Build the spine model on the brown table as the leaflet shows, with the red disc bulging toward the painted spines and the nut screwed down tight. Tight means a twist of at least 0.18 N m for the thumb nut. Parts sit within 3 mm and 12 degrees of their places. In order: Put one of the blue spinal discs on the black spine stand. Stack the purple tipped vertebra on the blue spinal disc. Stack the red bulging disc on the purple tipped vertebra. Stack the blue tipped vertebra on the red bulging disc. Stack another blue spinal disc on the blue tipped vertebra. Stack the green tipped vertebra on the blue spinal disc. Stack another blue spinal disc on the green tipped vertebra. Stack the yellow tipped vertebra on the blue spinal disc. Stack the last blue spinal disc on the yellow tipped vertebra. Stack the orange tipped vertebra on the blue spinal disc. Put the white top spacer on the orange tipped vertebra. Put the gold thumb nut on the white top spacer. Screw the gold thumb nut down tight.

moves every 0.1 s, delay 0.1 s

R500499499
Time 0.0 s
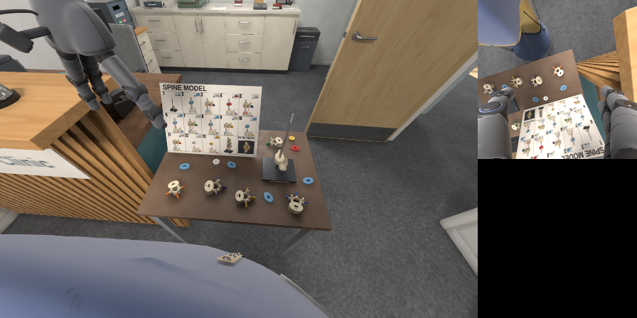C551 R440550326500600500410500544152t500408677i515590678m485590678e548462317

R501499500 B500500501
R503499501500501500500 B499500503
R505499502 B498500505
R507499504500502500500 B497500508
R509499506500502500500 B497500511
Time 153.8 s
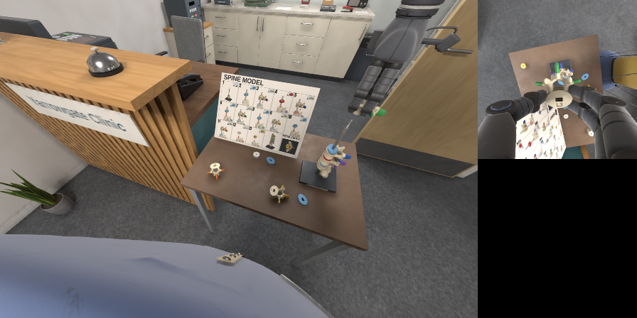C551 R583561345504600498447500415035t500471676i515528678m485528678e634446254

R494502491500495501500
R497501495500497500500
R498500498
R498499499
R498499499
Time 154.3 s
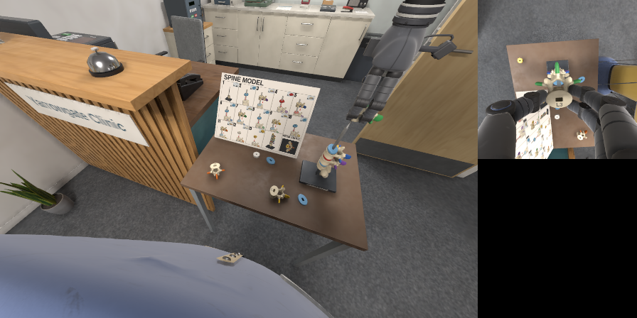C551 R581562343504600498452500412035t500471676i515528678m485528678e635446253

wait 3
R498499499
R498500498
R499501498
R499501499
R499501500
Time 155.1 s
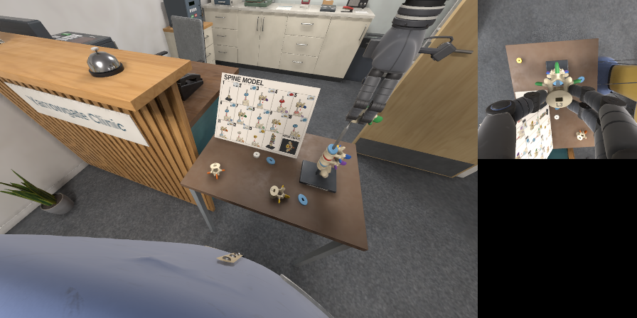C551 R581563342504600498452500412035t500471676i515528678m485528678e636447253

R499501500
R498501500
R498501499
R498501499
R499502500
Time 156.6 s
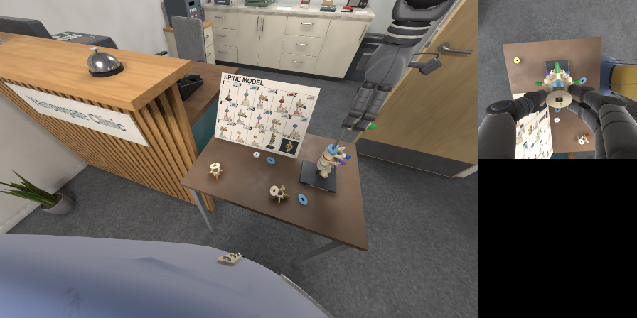C551 R581570343504600498452500412035t500471676i515528678m485528678e637449256

R499503499
R499504499
R499504499
R499504499
R499504499
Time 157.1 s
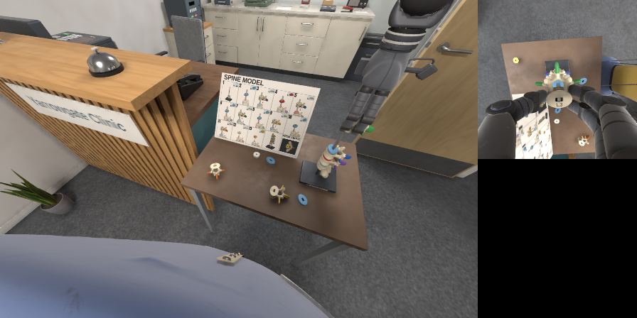C551 R582572342504600498452500412035t500471676i515528678m485528678e638450257

R498503499
R498504499
R498504500
R499504500
R499504500
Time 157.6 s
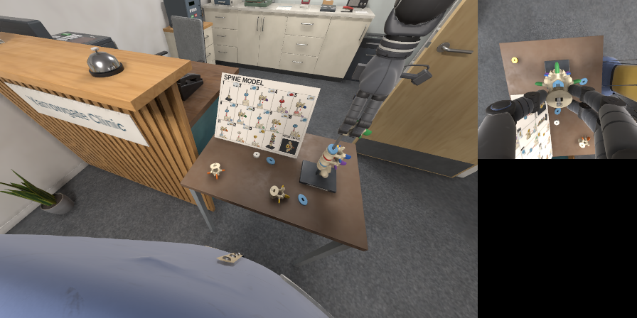C551 R581575343504600498452500412035t500471676i515528678m485528678e639452259

R499504499
R498504499
R498505499
R499505500e502502502
R499505500e501502502
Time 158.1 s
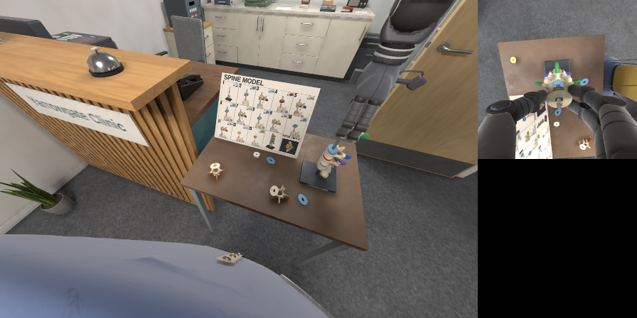C551 R581578342504600498452500412035t500471676i515528678m485528678e639453260

R499504499
R499504499
R499504500
R499504500
R498504500
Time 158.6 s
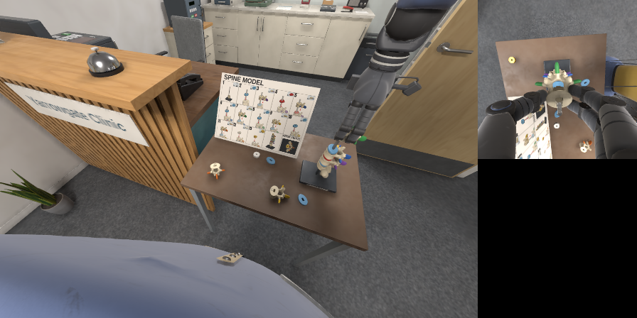C551 R582582343504600498452500412035t500471676i515528678m485528678e640454262

R498504499i500490497
R499504499
R499504499
R498505499
R498505499
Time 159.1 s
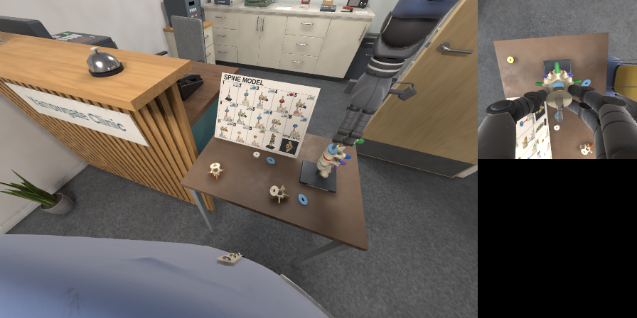C551 R581585342504600498452500412035t500471676i515528678m485528678e641456263

R499504500
R499504500
R499504500
R499504499
R499504499
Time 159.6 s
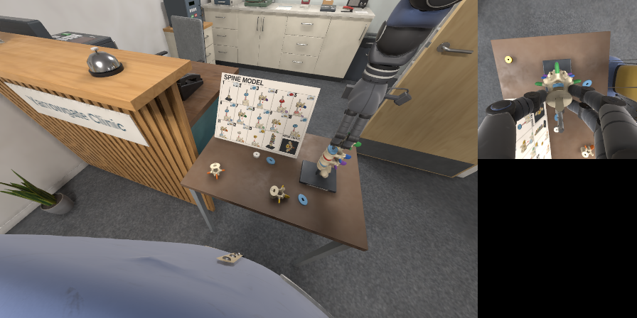C551 R581588343504600498452500412035t500471676i515528678m485528678e641457265

R499504499
R499505499e501502503
R498505499
R498504499
R499504500
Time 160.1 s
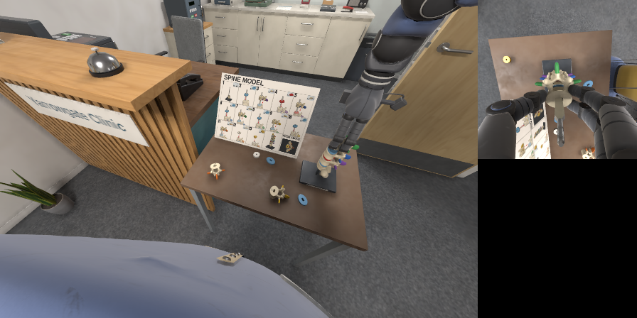C551 R581591342504600498452500412035t500471676i515528678m485528678e641458267

R499504500
R499504500
R499503499
R499502499
R499501499
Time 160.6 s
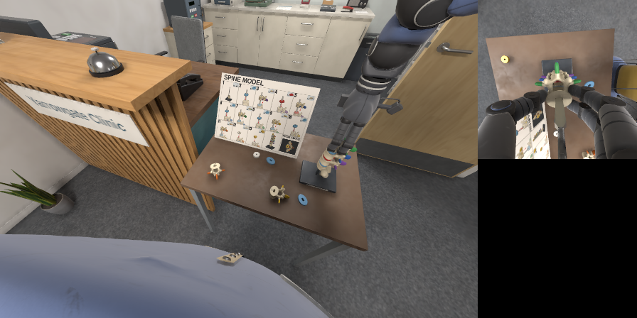C551 R582594342504600498452500412035t500471676i515528678m485528678e642460268

hold
R499500500
R499501500
hold
R499499500
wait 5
Rt500509498i500493499m500494499
Rt500496503i500509504m500509504
Rt500467507i500535506m500526505
